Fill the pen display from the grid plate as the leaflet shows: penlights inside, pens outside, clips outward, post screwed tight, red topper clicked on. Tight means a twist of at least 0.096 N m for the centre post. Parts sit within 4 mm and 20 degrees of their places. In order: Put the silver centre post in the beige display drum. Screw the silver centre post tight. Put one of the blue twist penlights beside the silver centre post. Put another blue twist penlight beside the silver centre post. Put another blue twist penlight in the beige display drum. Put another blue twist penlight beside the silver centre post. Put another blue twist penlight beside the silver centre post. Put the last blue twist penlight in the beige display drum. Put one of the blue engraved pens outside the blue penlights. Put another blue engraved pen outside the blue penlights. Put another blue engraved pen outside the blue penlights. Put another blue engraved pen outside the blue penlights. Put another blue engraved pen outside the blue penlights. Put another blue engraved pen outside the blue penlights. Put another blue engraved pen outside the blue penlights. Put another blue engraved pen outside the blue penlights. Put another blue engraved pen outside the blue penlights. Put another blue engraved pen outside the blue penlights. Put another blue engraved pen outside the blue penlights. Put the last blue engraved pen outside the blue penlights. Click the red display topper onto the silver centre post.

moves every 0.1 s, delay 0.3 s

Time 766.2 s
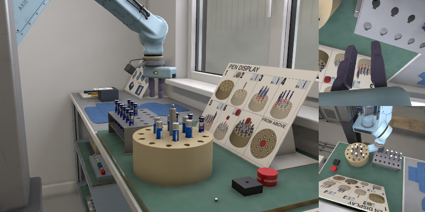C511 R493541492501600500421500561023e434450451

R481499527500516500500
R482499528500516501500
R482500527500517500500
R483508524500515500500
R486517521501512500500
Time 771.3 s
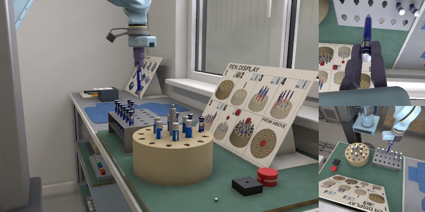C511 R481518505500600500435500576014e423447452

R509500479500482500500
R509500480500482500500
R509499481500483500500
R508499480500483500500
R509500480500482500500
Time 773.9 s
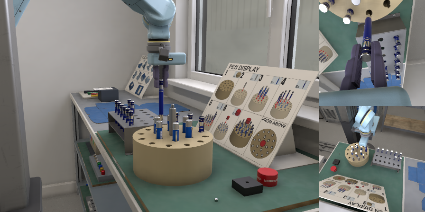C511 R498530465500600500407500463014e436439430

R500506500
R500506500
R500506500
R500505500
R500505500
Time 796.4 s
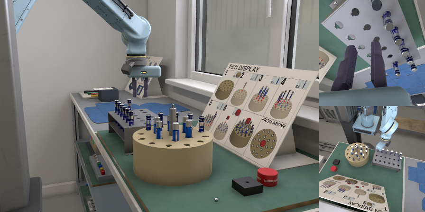C511 R480541494500600500400500507023e425447452

R491498533500526500500
R491499535500527500500
R492499534500527500500
R491499534500527500500
R491500535500527500500
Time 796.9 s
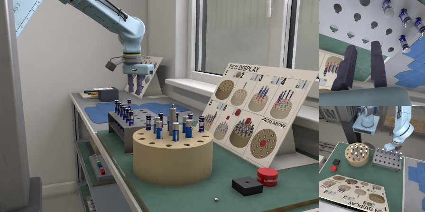C511 R475540513500600500416500555023e418456465

R493509531500524500500
R494518526501520500500
R496520516501512500500
R499516506500505500500
R500509501
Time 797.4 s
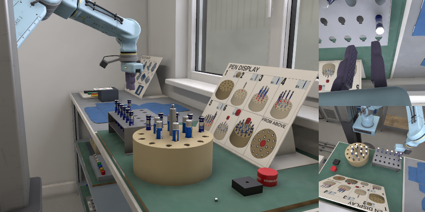C511 R470541531500600500453500588023e414469477

R500503500
hold
hold
R500502500
R500505500
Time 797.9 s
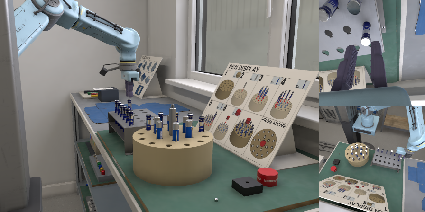C511 R469548535500600500464500593023e413474481

R500509500
R500512500
R500514500
R500513500
R500510499
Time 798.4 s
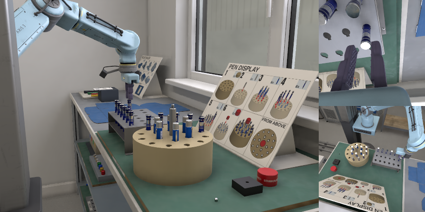C511 R469551536500600500464500593023e413475481

R500506498
hold
hold
hold
hold
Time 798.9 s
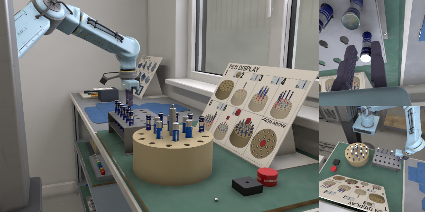C511 R469556535500600500464500593023e414477482

R501500500500500500486
hold
hold
hold
hold
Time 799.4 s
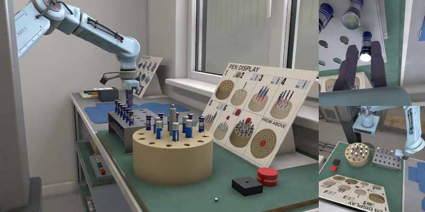C511 R470556535500600500464500593016e414477482

R500500500500500500495
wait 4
R500493500
R499483500
R500471499
R500463499
R501458500
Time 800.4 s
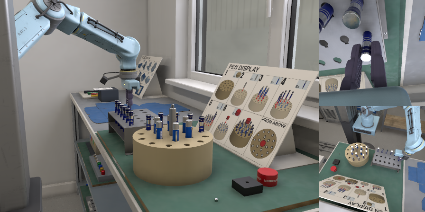C511 R470555535500600500464500593014e414477482

R500458500
R501458498500498500500e500487491
R501459495500496500500
R502462489500490500500
R504470481500483500500
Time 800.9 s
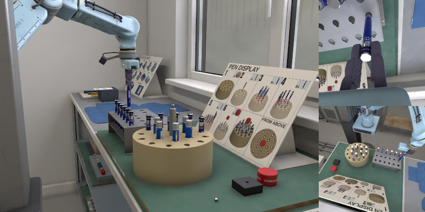C511 R470538535500600500464500593014e414469477

R505481474500478501500
R505492471500475500500
R506498470500474500500
R505500470499475500500
R505500470499475500500
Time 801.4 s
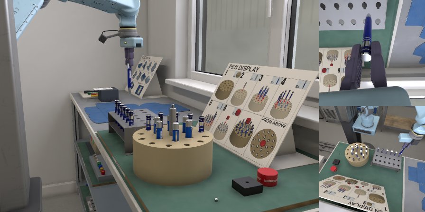C511 R471518527500600501443500582014e415458468

R505500471500475500500
R506500471500475500500
R506500471500475500500
R506500470500474499500
R506500470500474500500
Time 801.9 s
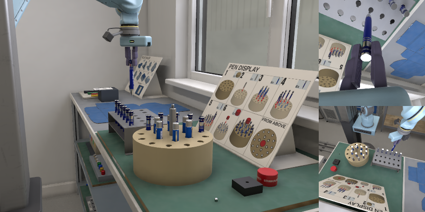C511 R474518510500600500411500545014e417448455

R505500471500475500500
R506500471500475500500
R506500471500475500500
R507500470500474500500
R506499470500474500500
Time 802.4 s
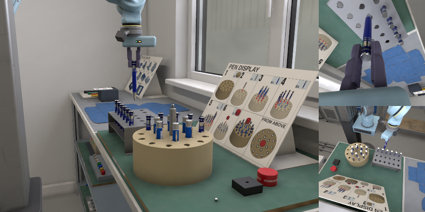C511 R477518494500600500400500498014e419440443

R505499471500475500500
R506500471499475499500
R506500471500475500500
R506500470500475500500
R507500470500475500500
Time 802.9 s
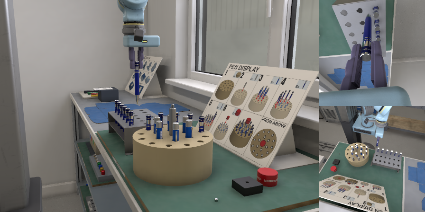C511 R480518478500600500412500452014e421435431

R506500471500474500500
R506500471500474500500
R506500471500475500500
R507503472500476500500
R505516476499480500500
